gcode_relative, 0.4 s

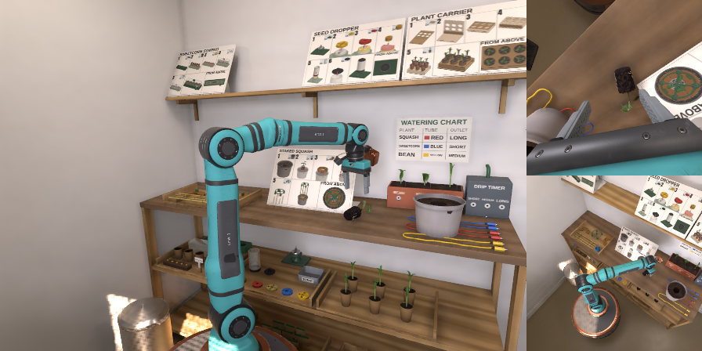R 546 -322 143, 10 -3 -99, 43 90 2, 85. Base. Camera -769 -604 501, 86 46 -22, 47 -88 -5

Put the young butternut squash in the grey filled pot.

G91 G1 X7.4 Y18.6 Z-6.6 A1.1 B3.8 C-2.1 S84.6
